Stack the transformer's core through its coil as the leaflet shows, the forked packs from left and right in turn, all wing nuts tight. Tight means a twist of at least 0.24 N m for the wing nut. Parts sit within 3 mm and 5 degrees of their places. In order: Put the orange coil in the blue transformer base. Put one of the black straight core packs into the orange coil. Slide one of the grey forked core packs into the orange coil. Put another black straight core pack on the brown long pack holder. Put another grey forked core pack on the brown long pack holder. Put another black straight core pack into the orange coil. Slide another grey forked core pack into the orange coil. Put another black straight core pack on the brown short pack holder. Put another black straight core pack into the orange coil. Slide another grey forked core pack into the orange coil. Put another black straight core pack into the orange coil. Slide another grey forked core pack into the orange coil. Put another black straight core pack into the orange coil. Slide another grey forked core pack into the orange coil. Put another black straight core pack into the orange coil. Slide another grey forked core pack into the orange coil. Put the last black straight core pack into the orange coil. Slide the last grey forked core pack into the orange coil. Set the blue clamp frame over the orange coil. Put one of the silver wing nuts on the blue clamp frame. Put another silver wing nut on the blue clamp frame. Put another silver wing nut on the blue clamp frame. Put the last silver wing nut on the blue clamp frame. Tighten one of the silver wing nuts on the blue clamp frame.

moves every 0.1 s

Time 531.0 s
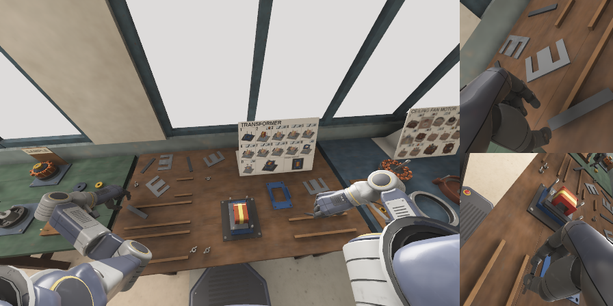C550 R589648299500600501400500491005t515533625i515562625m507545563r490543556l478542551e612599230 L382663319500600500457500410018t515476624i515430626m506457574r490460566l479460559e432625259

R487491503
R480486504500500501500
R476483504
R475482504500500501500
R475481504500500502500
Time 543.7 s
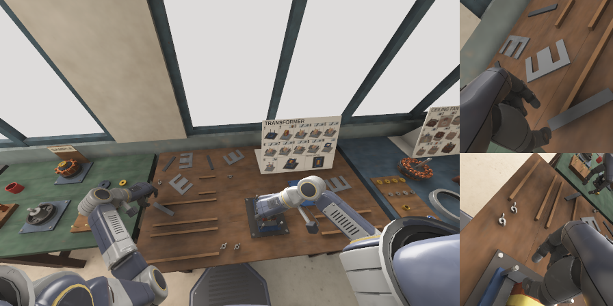C549 R537656302500600501400500491013t515527624i515567626m507543569r490542560l478541554e609611247 L414668326500600500457500410018t515476624i515430626m506457574r490460566l479460559e447635248

Rm499500505r500500504
R500500499m500500502r500500502l500500502
Rm500500502r500500502
Rm500501502
R501501499500501500500t500496500i500504500r500499501l500500502
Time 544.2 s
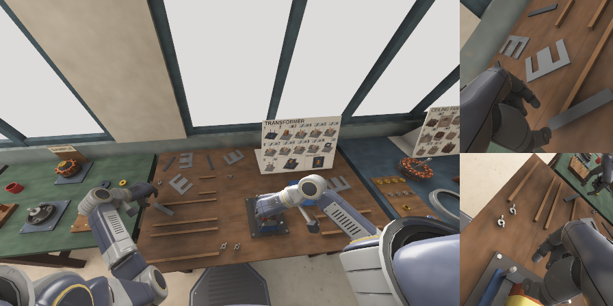C549 R537655302500600501400500491014t515527624i515568626m506543574r490541565l478540558e609611247 L414668326500600500457500410018t515476624i515430626m506457574r490460566l479460559e447635248

R506501501500505500500t500494500i500505500r500499501
R513500503500510500500
R519500504500514500500l501499501
R522501505500517500500
R524501506500519500500
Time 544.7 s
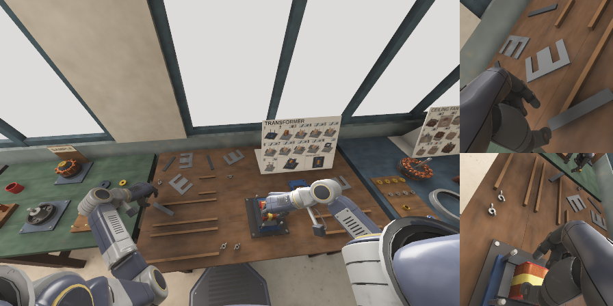C549 R546655304500600501401500515022t515521624i515572626m506544575r490540566l479539560e609610238 L414668326500600500457500410018t515476624i515430626m506457574r490460566l479460559e447635248

R524500507500519500500
R524500507500518500500
R525499507500519500500e496496481
R525500506500519500500e496496481
R523500505500518500500
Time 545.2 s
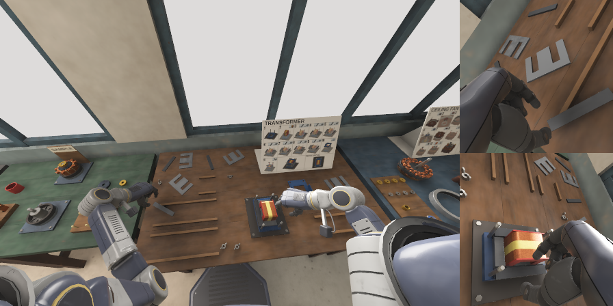C549 R559654308500600500413500549022t515521624i515572626m506544575r490540566l479539560e606608226 L414668326500600500457500410018t515476624i515430626m506457574r490460566l479460559e447635248

R523500505500518500500
R524500506500519500500
R525501507500519500500
R525502508500519501500
R525503509499519502500
